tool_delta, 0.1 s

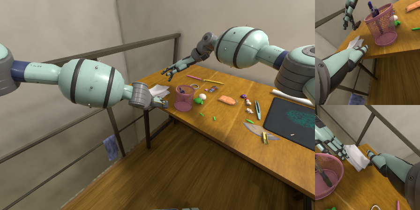R 118 311 588, 0 100 0, -90 0 44, 10, tips 55 104 74, 21 105 125, 4 153 102, -18 145 97. L -6 403 421, 8 100 2, -21 4 -98, 31, tips 55 -104 74, 27 -143 97, 5 -156 98, -18 -146 96. Camera 1125, 0 62 78, 100 0 0

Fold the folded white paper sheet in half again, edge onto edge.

R498500503500500500499t501500500i500501500m500500500r500500500 L496504515490500499485t500500500i500500500m497521520r499503504
